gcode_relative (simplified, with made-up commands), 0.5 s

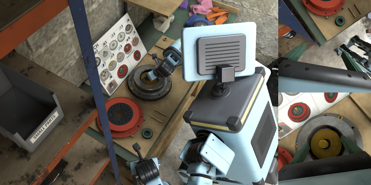R 535 -76 93, 51 -18 -84, -34 -94 0, 99. L 289 398 154, 33 -35 -88, -72 -70 0, 110. Base. Camera 89 724 1237, 31 -48 -82, -84 -55 0

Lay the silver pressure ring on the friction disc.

T1 G91 G1 X-0.1 Y0.3 Z-5.3 A0.0 B0.0 C0.0 S109.9
